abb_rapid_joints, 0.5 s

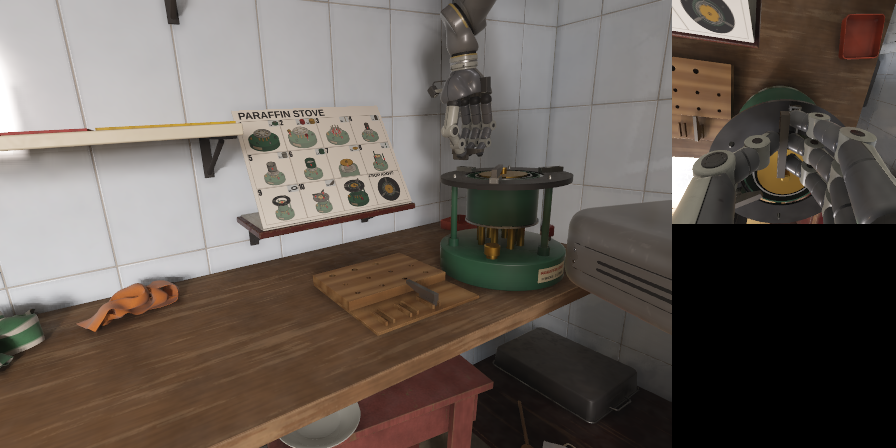R joints -25 25 -24 90 -15 76 44, 632 50 287, 3 -7 -100, 42 -91 7, 5, tips 0 -16 176, 30 13 178, 0 12 178, -30 12 178. Torso joints 804. Base. Camera -228 487 355, 96 -12 -25, -14 -99 -6
MoveAbsJ [-24.9,25.3,-23.8,90.4,-14.8,76.4,44.2], vmax, fine, tool0;
g_MoveTo 4.7;
Set_thumb [0.0,-15.9,176.0];
Set_index [30.3,13.0,177.7];
Set_middle [0.0,12.0,177.9];
Set_ring [-30.3,11.6,178.0];
Set_torso [803.7];
Set_base [0.0,0.0,0.0];

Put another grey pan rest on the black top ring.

MoveAbsJ [-24.0,26.7,-24.4,90.6,-13.4,74.3,45.9], vmax, fine, tool0;
g_MoveTo 0.0;
Set_thumb [0.0,-2.8,170.9];
Set_index [30.3,6.8,175.1];
Set_middle [0.0,1.0,172.9];
Set_ring [-30.3,4.1,175.9];
Set_base [-0.1,0.0,0.0];
